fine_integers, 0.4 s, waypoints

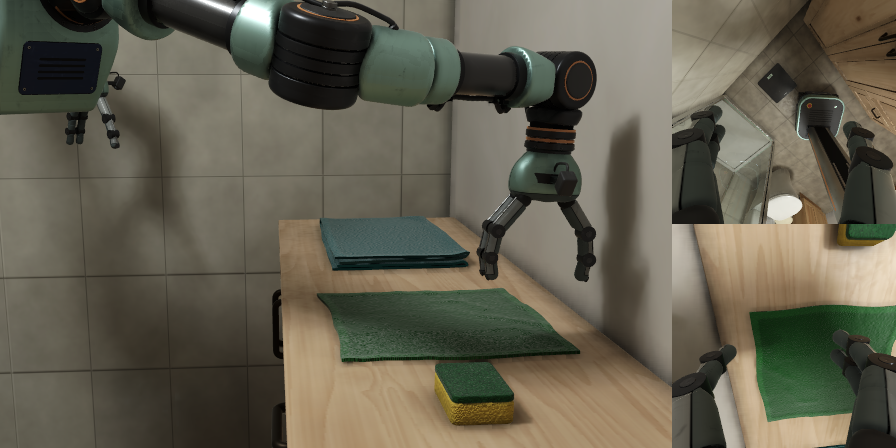R 383 -663 108, -6 4 -100, -74 67 7, 105, tips 0 -62 146, 12 60 147, -12 60 147. L 411 360 216, 0 0 -100, 0 -100 0, 126, tips 0 75 145, 12 -74 147, -12 -74 147. Camera -520 -1102 348, 75 64 -19, 65 -76 0
38272,-66348,10838,12503,-28425,-932,10517,0,-6202,14582,1152,6025,14697,-1152,6025,14697,41071,36029,21594,-31406,12,19,12610,0,7516,14543,1151,-7410,14652,-1152,-7410,14652

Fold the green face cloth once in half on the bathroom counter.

39696,-68292,8838,12578,-28599,-695,7818,0,-5088,14585,1152,4228,14685,-1152,4227,14686,41107,36111,21566,-31414,10,9,12610,0,7516,14544,1151,-7410,14652,-1151,-7410,14652
